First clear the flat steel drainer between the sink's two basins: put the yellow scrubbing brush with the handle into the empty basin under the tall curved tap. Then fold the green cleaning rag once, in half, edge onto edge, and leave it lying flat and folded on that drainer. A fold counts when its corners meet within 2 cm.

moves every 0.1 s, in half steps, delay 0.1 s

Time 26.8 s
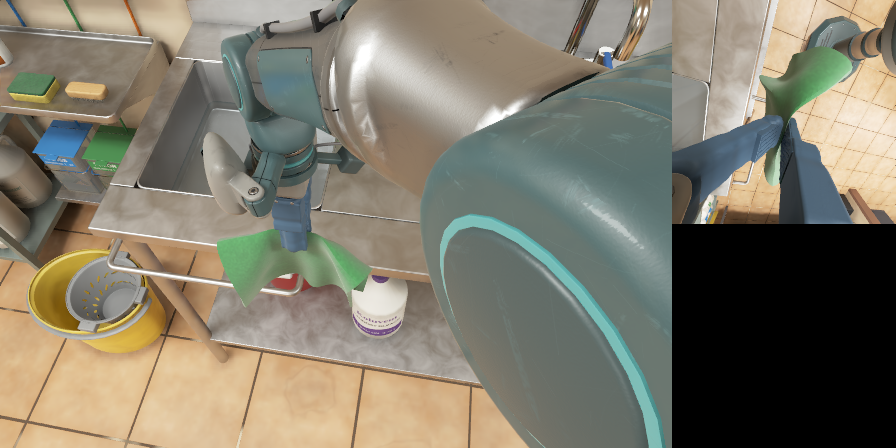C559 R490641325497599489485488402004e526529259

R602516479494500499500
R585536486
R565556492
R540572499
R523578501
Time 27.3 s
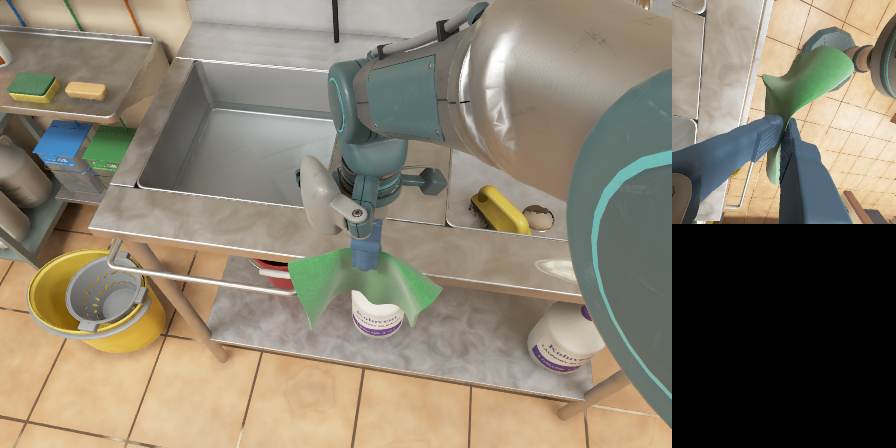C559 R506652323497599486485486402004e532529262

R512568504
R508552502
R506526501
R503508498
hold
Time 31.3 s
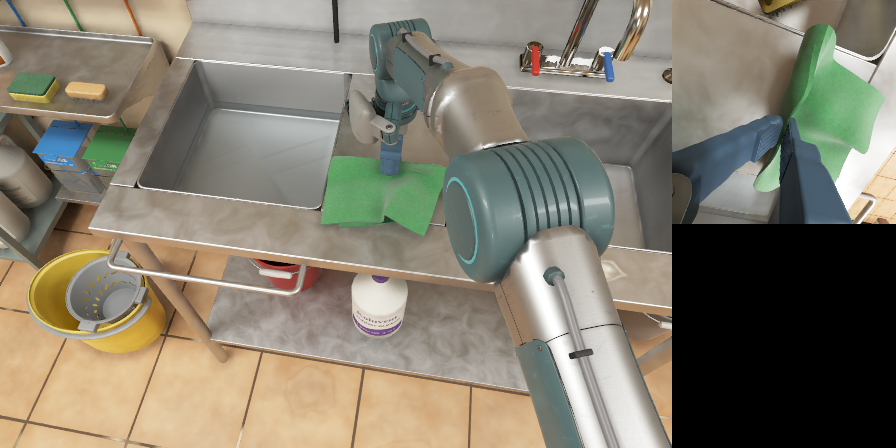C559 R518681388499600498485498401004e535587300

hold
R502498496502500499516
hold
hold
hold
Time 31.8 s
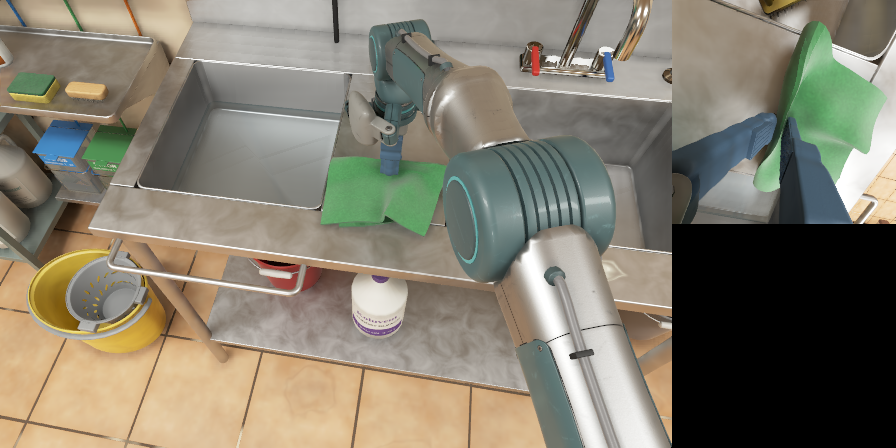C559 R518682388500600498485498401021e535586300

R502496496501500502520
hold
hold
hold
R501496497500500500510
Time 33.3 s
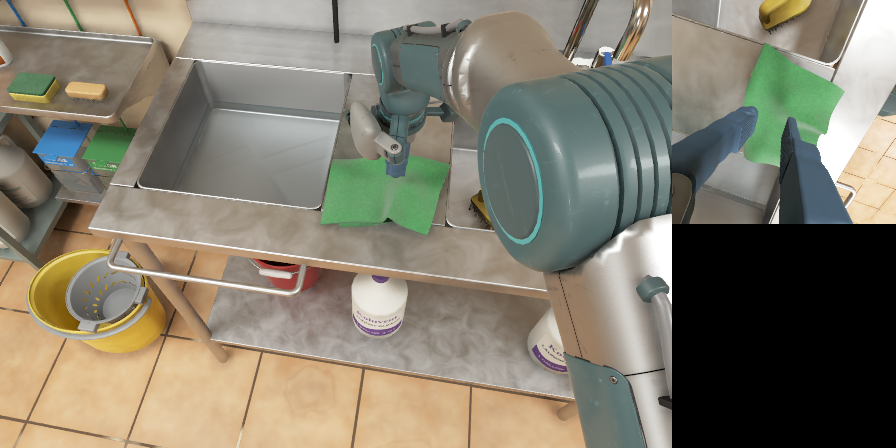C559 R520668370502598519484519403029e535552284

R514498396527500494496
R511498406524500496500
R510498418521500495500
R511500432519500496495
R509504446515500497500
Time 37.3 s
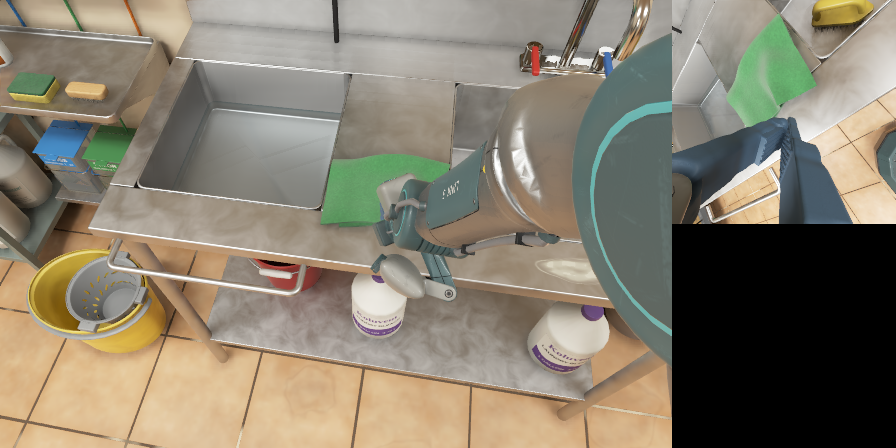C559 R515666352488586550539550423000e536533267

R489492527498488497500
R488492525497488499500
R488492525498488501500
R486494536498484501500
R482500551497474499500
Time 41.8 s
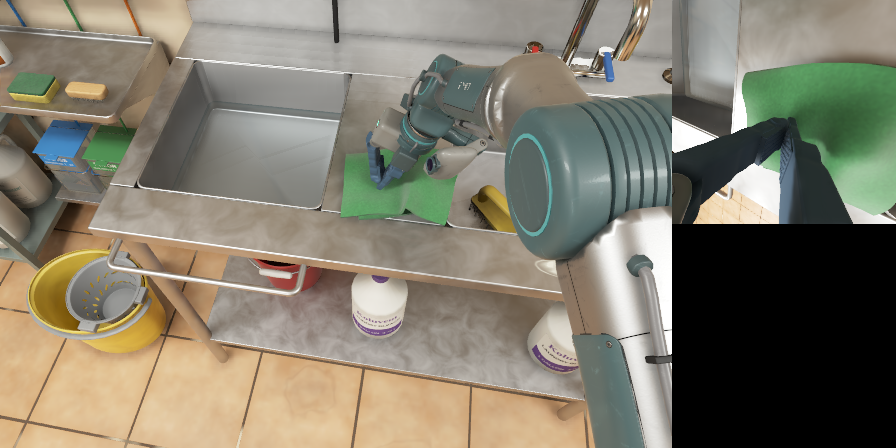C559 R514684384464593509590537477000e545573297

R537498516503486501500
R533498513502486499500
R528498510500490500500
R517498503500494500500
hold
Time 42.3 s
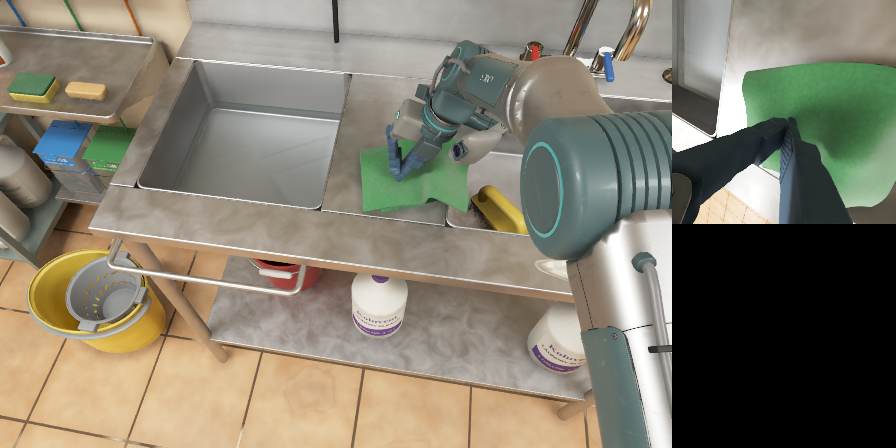C559 R521684387463593505592538485000e549578300

hold
R499498498
hold
hold
R505482497501500502500
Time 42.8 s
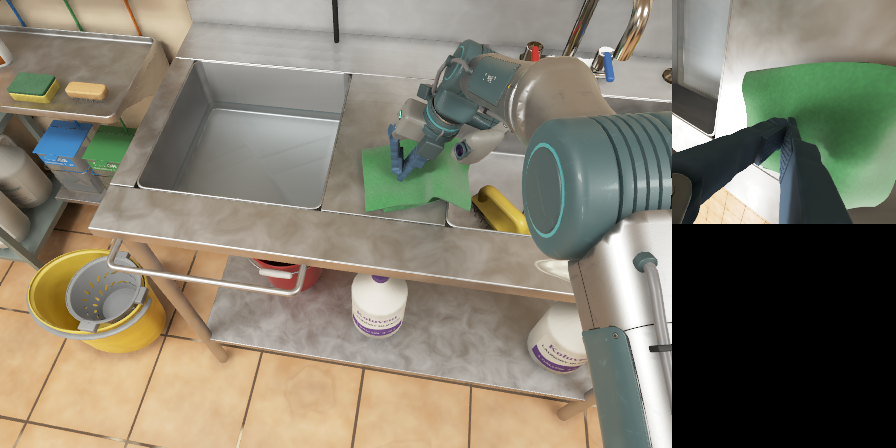C559 R521684387463593506592537486000e549578300

R509458496501500504510
R524432493502500511506
R542418491503500515515
R568430485504500519500
R586458480502500525522
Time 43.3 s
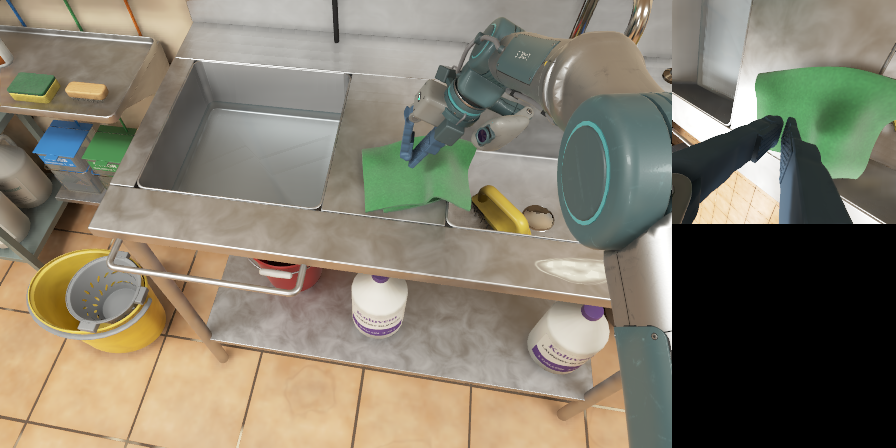C559 R531668385453588508587548487020e556568296

R601486477503500529500
R606498478503500529514
R603508478505500528500
R596522478504500531511
R579546480504500531500
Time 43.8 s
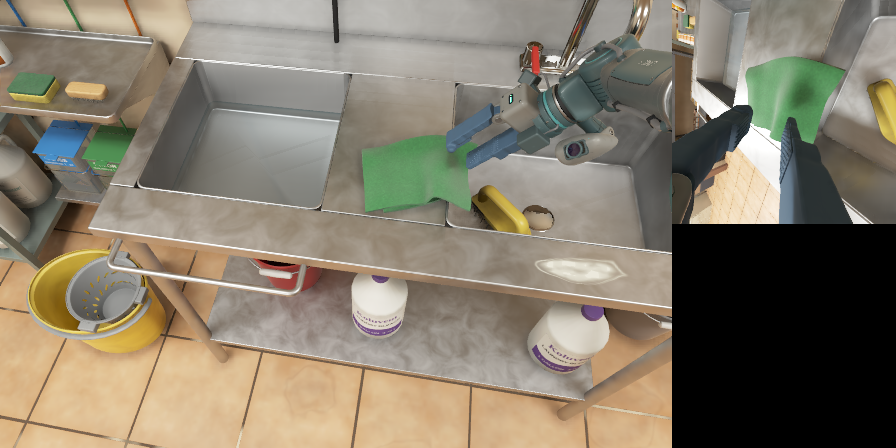C559 R556671380432572511572569489050e576572295

R558574485504500531507
R530590491504500527500
R513594494504500524503
R502580496505500518500
R499560496505502514500
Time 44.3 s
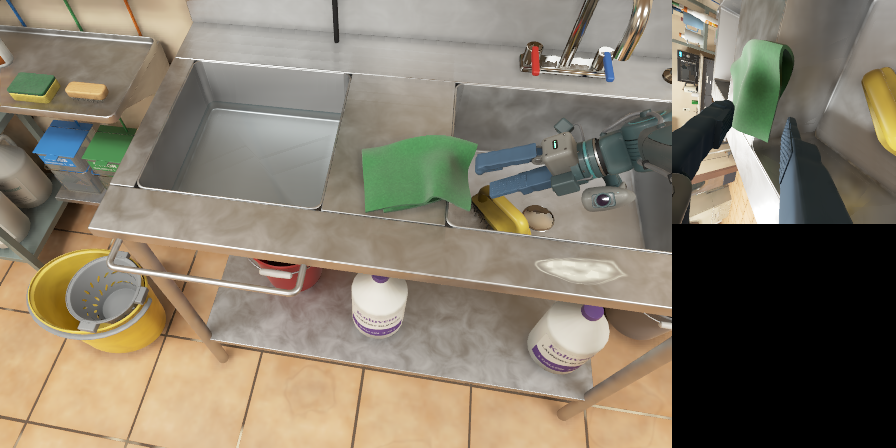C559 R562691379419557512557582492060e588598298

R499532498503502508500
hold
hold
hold
R498498497
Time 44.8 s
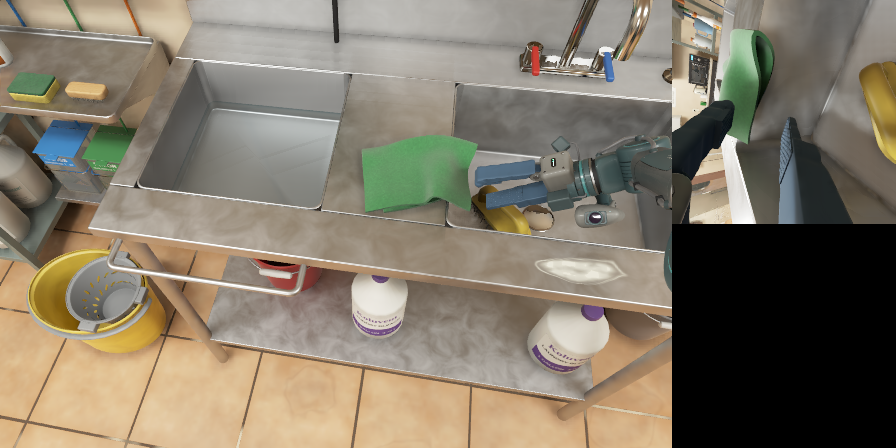C559 R563695379417554513554584492060e589604298

R499502498500500500503
R497516502499500503500
R495532503500500507507
R493542505501500509500
R495542506502500511503
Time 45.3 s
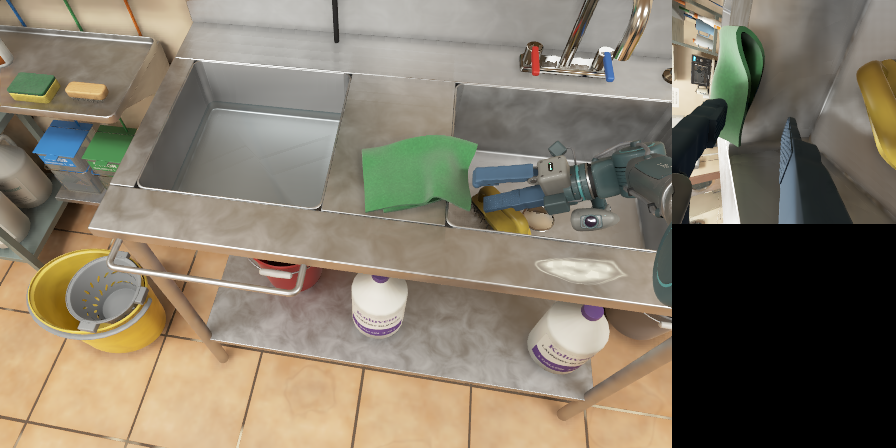C559 R562702380415551513550586492070e589613298

R493536505501500509500
R494530502502502506500
R496514501502502503500
hold
hold
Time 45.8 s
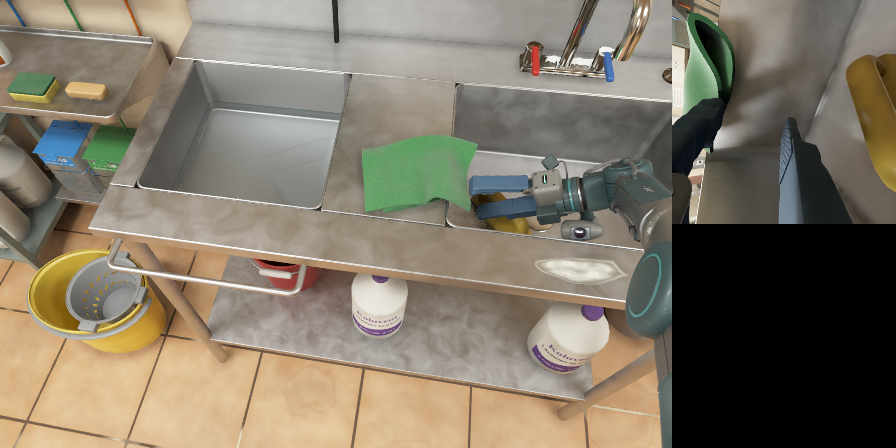C559 R561707381413547514546588493070e589626297

hold
hold
hold
R495496496
hold
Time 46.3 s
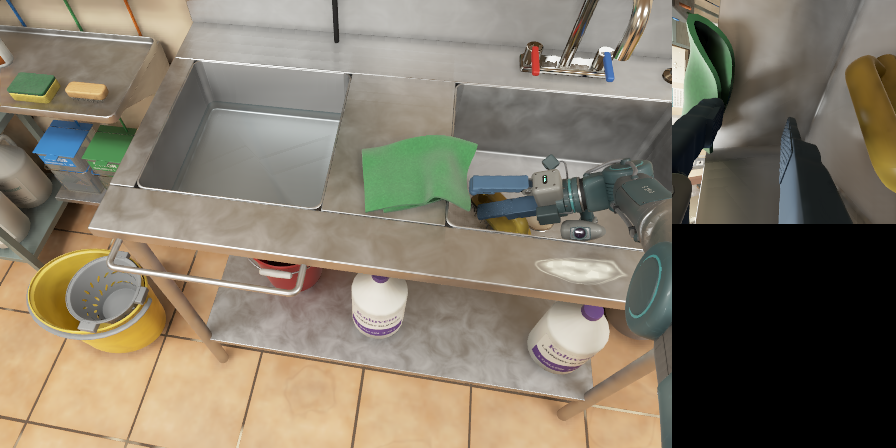C559 R561707381413547514546588493070e589626297

hold
hold
R498496497500500500520
hold
hold
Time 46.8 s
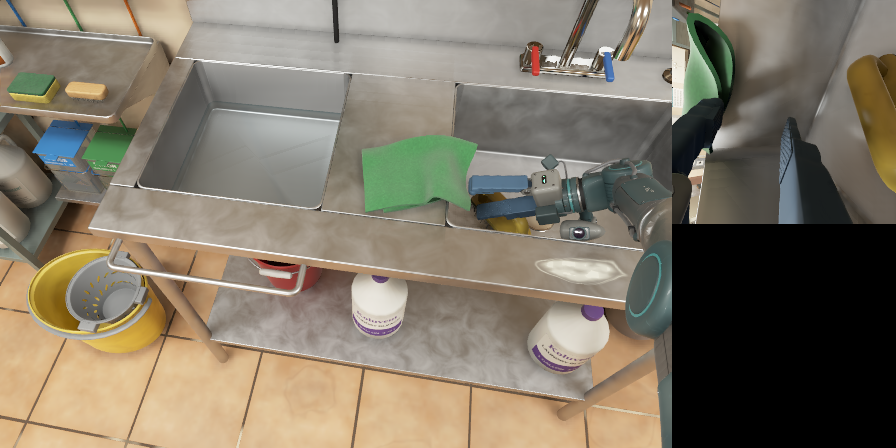C559 R561707381413547514546588493086e589626297

hold
hold
hold
hold
R496478491500496500500
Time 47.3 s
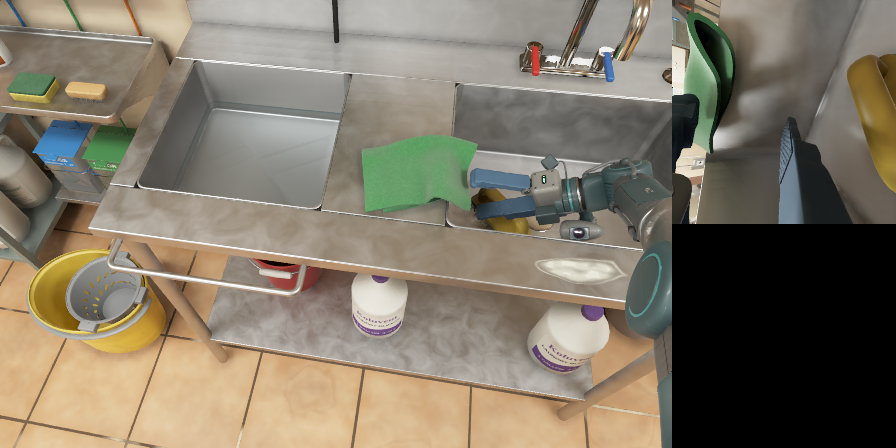C559 R561707381413547514546588493090e589626297

R494458485500492500500
R492442481500488500500
R488444479500488500500
R480454482500488500500
R472466488500490500500
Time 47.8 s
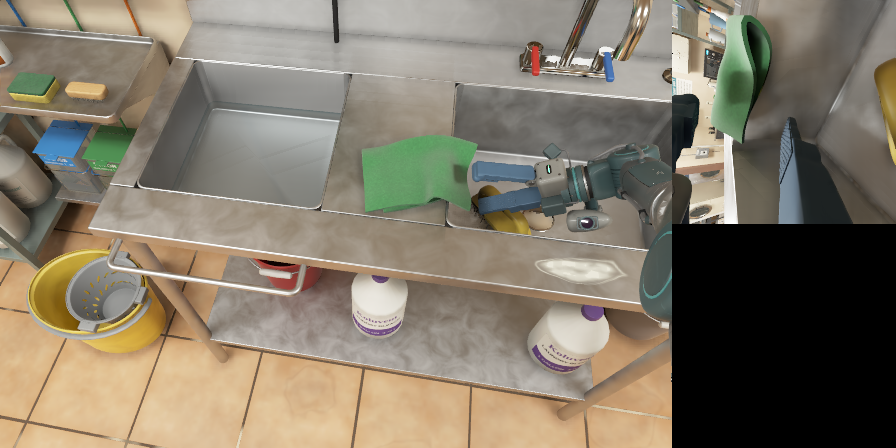C559 R559696378412547507547588497090e588614299

R467480491500492500500
R464484493500492500500
R461488493500492500500
R461490495500492500500
R465490495500494500500
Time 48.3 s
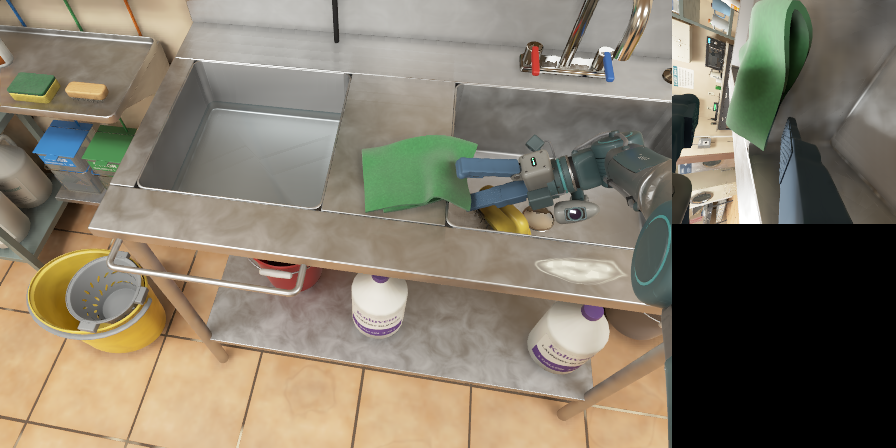C559 R549693377412547500547588500090e583610300

R469490494500494500500
R479492495
hold
hold
hold
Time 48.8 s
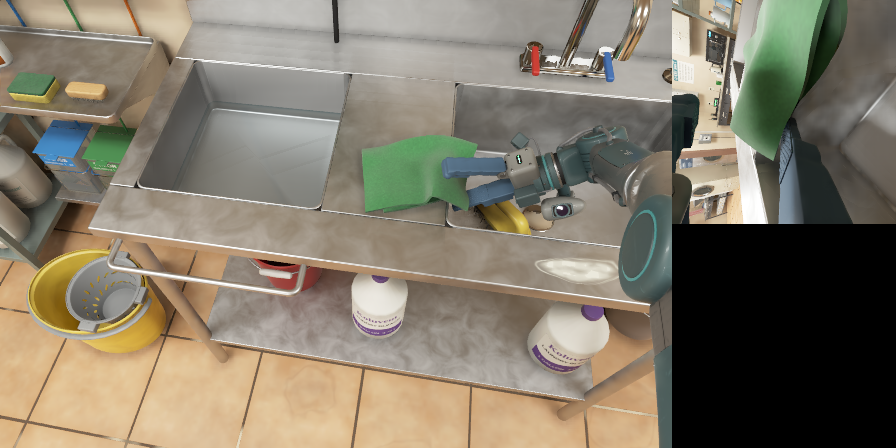C559 R546692376412547498547588501090e581609301

hold
hold
hold
R498482497
R498468497
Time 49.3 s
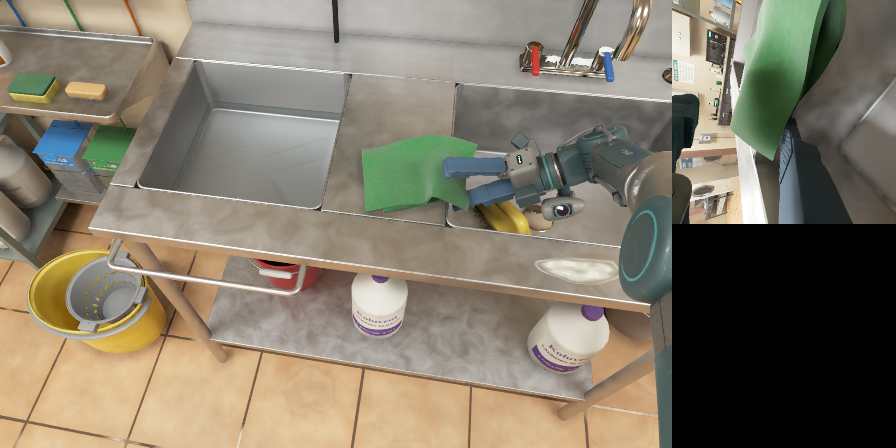C559 R546692376412547498547588501090e581609301

R499458496
R501462494
R499464496
R493468497
R491478497
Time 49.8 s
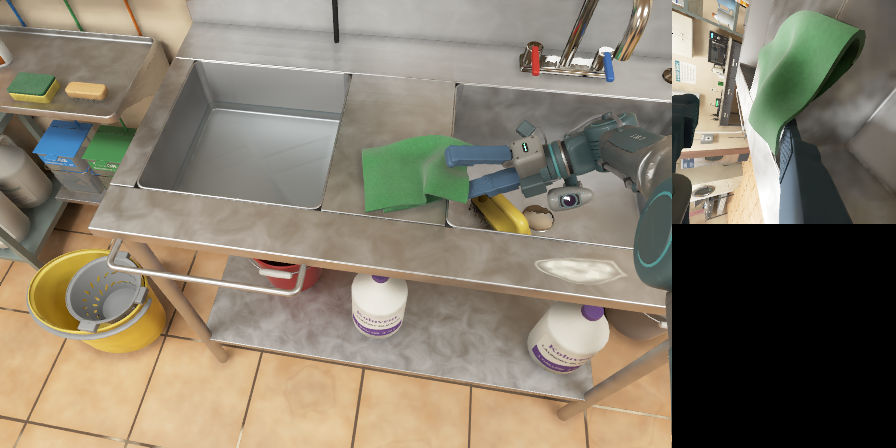C559 R546683376412547499547588501090e581600300

hold
hold
R501498497
hold
hold
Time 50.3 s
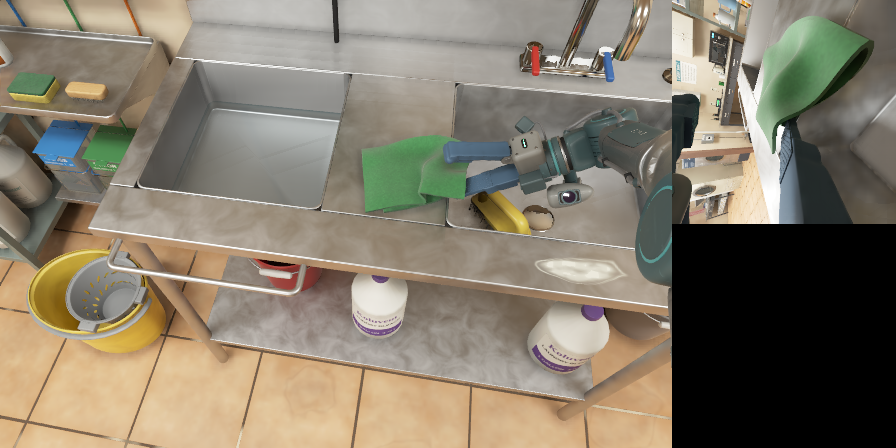C559 R545682376412547499547588501090e581599300

R489500498501500504500
R480502499500500510500
R477502499500500510500
R482500498500500507500
R488498496501500504500
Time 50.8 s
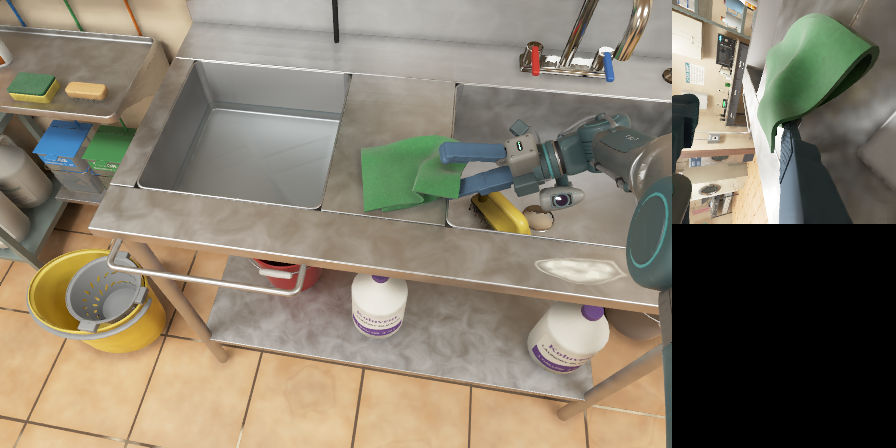C559 R541683376409541498541591501090e580602301

hold
hold
hold
hold
hold
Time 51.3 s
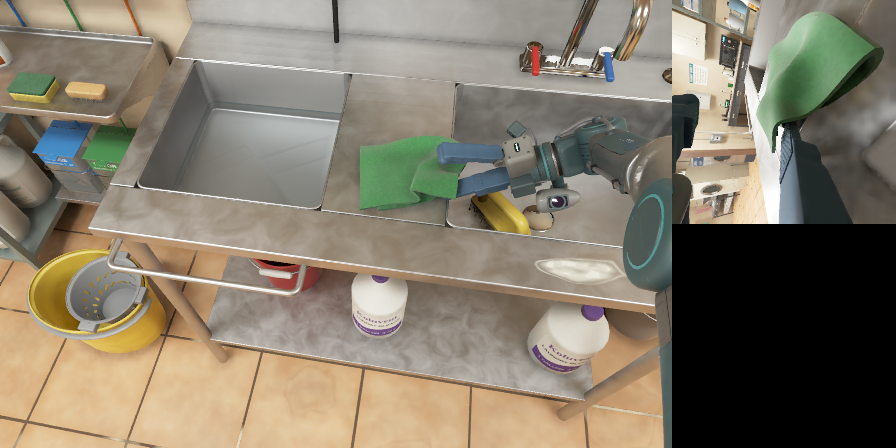C559 R541683376409541498541591501090e580603301

hold
R511496498
R519496496
R525496498
R523494499
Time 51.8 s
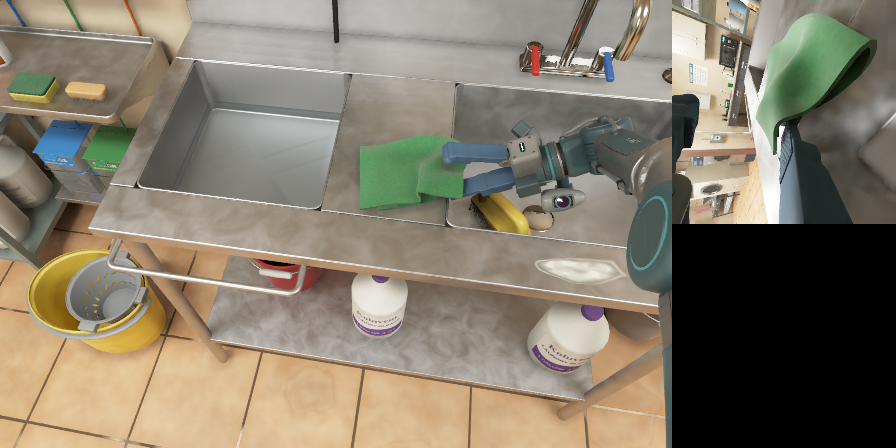C559 R544683376409541498541591501090e581604301

R523494499
R525494498
R525496498
R521496498
R511496498
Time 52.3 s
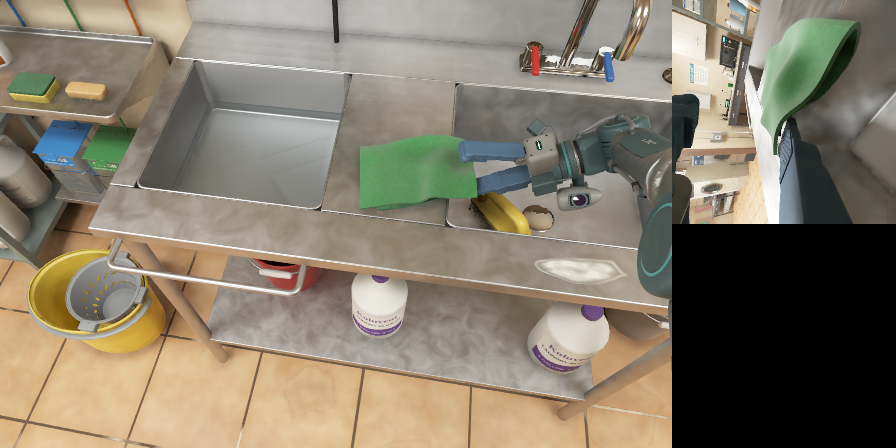C559 R550682376409541498541591501090e584606300

R503496498
hold
hold
hold
R508496497
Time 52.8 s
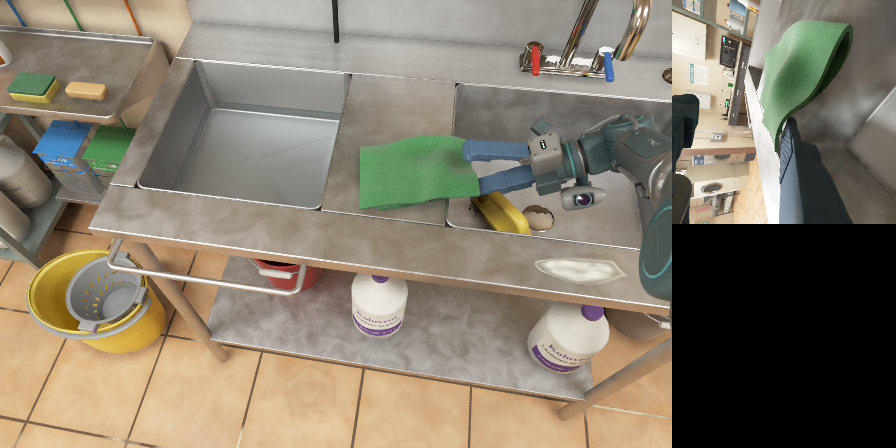C559 R551682376409541498541591501090e585607300

R518494498
R525494498
R525492498
R522494497
R521494498
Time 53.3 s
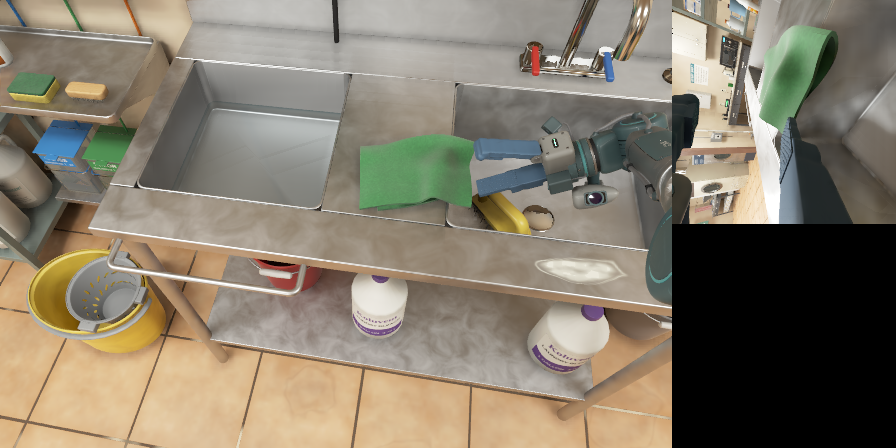C559 R557681376409541498541591501090e587609299

hold
R503496498
R498496497
hold
hold
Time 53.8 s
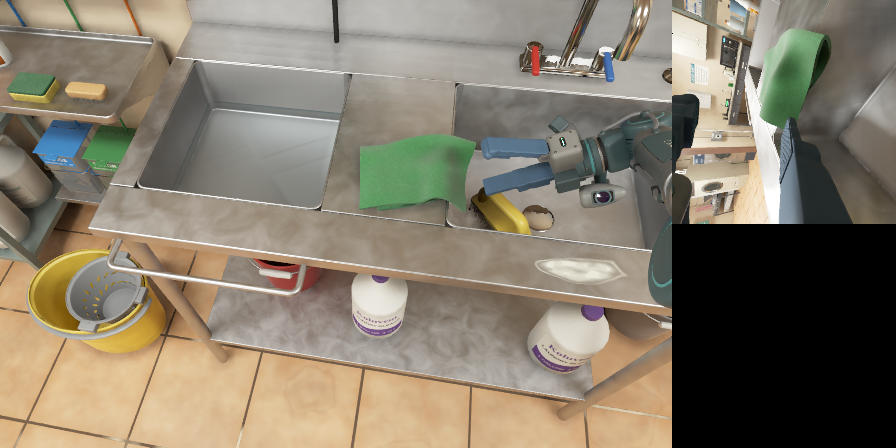C559 R558681377409541498541591501090e588610299

R501524502500504500500
R503552508500508500500
R503578512500512500500
R505580514501512502500
R502570511501512502500
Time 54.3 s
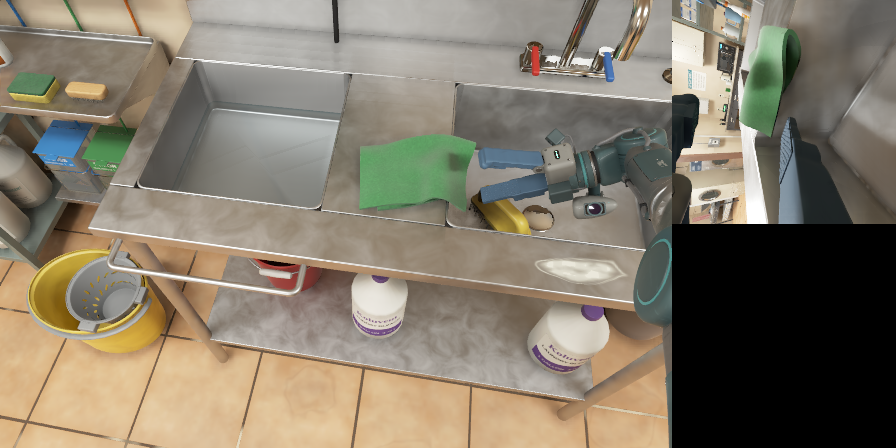C559 R560696380409540504540591498090e589625297

R503554508500510500500
R501524504
R498510497
hold
hold
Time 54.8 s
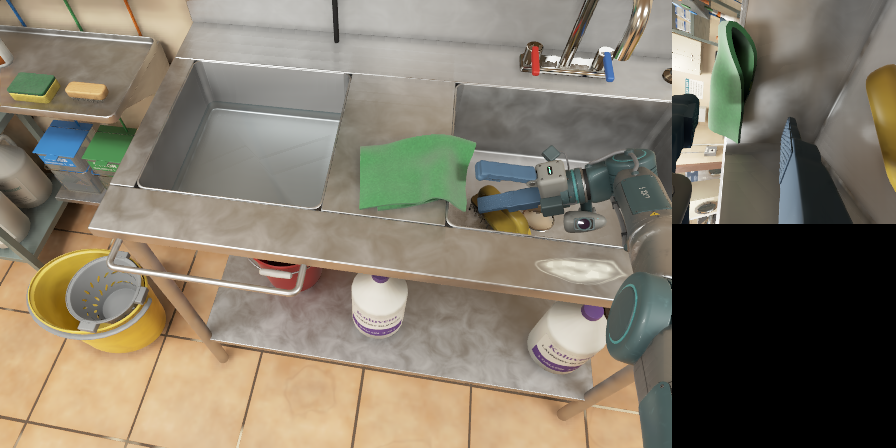C559 R560702381409541508540591496090e588639294

hold
R489484505499506496500
R481474515500512490500
R475466520500516486500
R474476518497514485500
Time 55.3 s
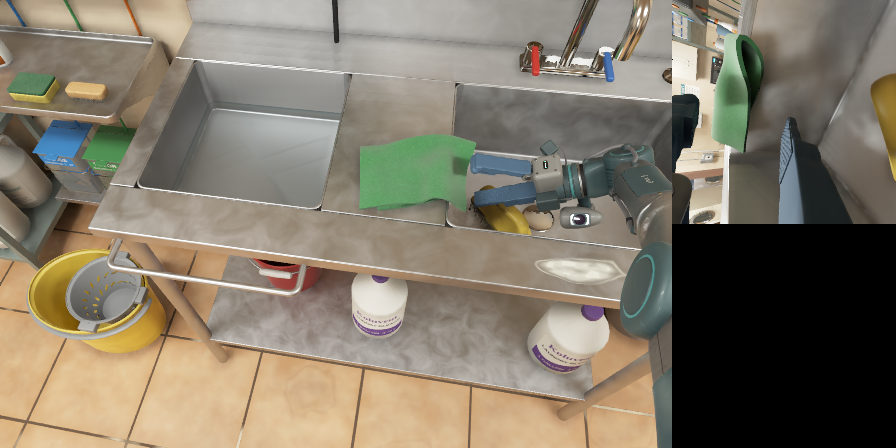C559 R557699384412545514544589494090e587620298

R471480518498510489500
R466486518498506494500
R464490515501506497500
R464488515501504497500
R472482509
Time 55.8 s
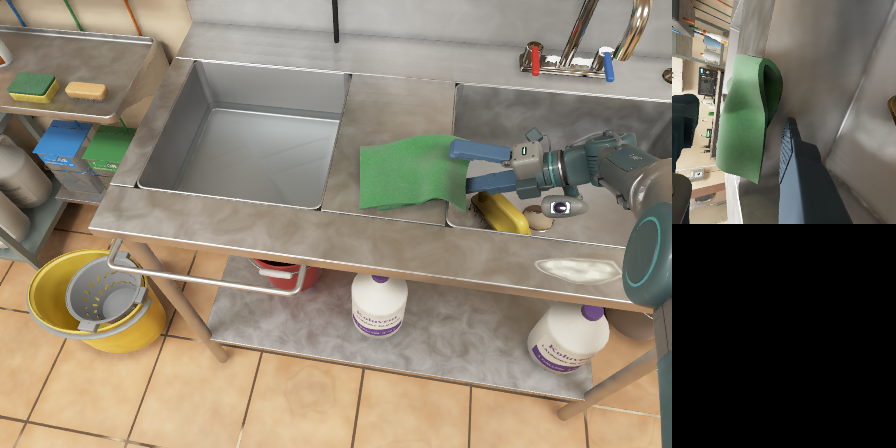C559 R549695389415549519548587489090e582611301

R483474507499502498500
R491466501500502500500
R496462498
R504460495502496503500
R508460494502494506500
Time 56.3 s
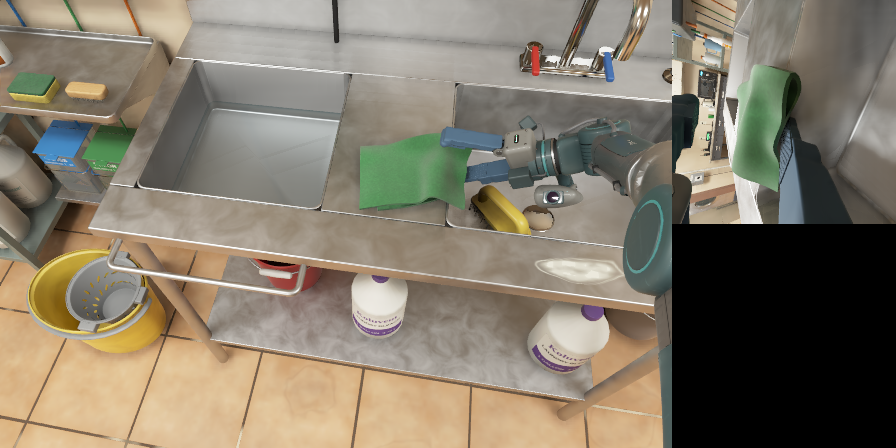C559 R547688390415549519548587490090e581604301

R508464494501494509500
R505464497502496511500
R502476496
hold
hold
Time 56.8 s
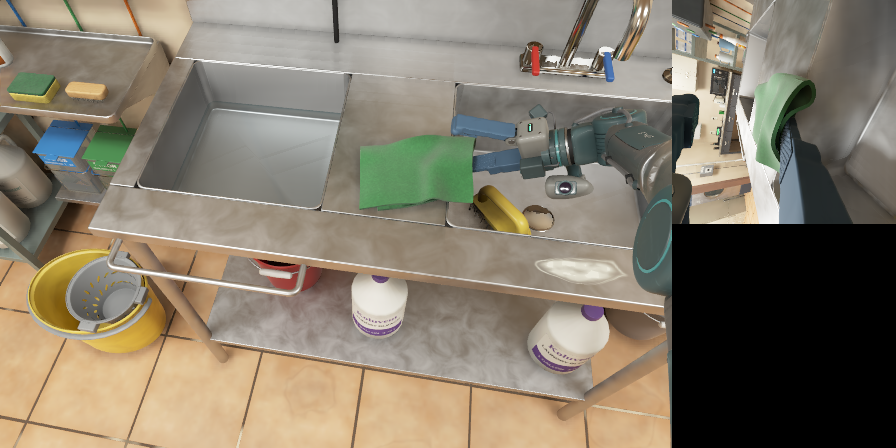C559 R549682390412544517544590492090e582604300

hold
hold
hold
R498496497500500500460
hold
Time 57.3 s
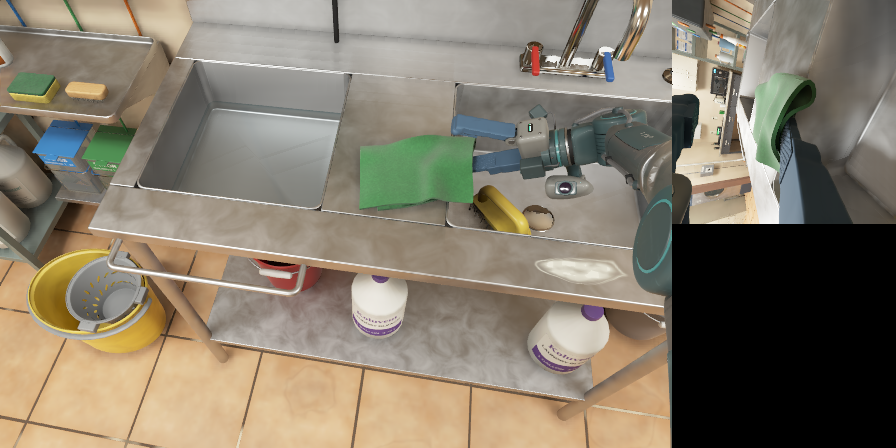C559 R549682390412544517543590492082e582604300

hold
hold
hold
hold
R501498497500500500470
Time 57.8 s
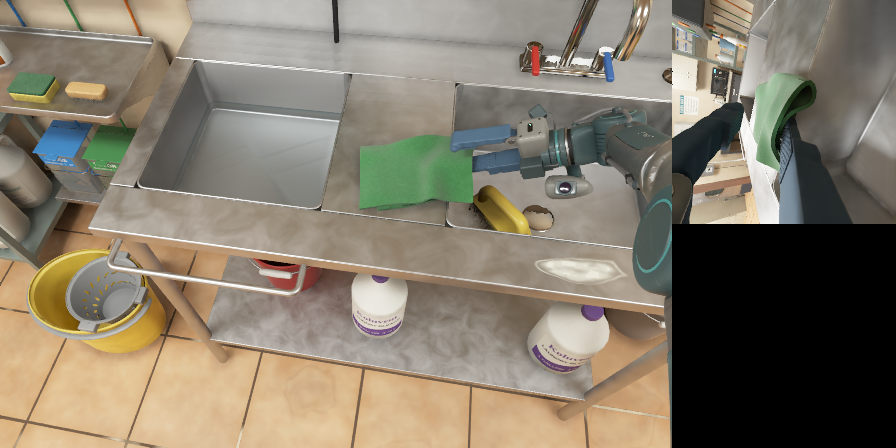C559 R549682390412544517543590492050e582604300

hold
hold
R498496497
hold
hold
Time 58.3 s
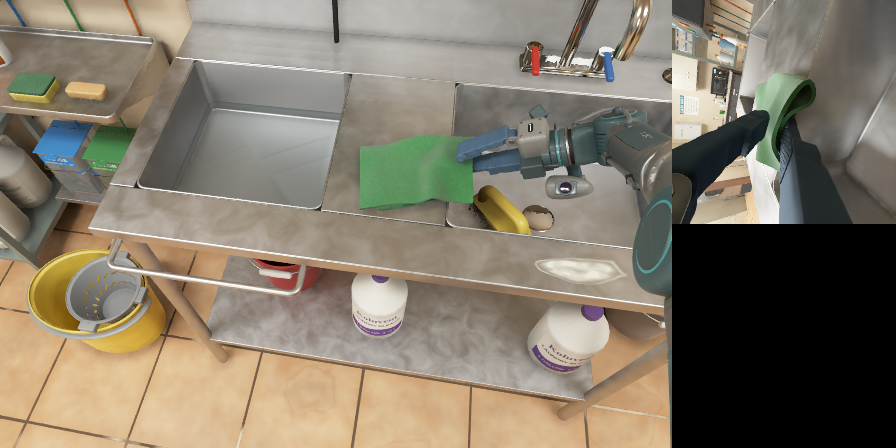C559 R549682390412544517543590492020e582604300

R498498497500500500480
hold
hold
hold
hold
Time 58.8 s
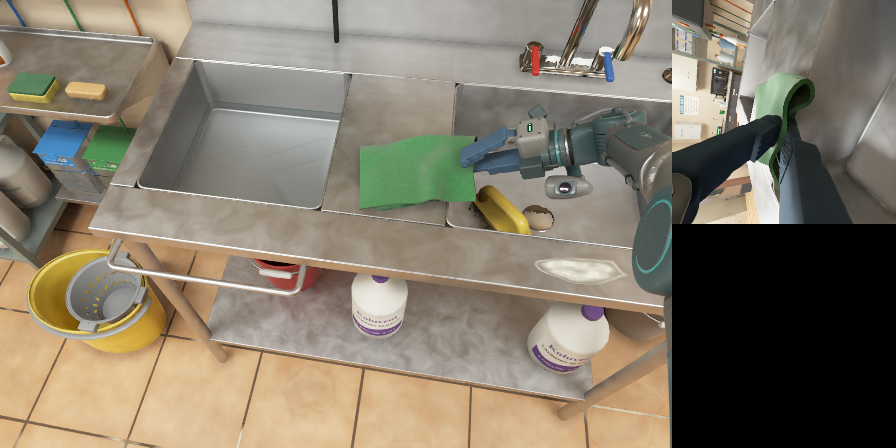C559 R549682390412544517543590492005e582604300

hold
hold
hold
hold
hold
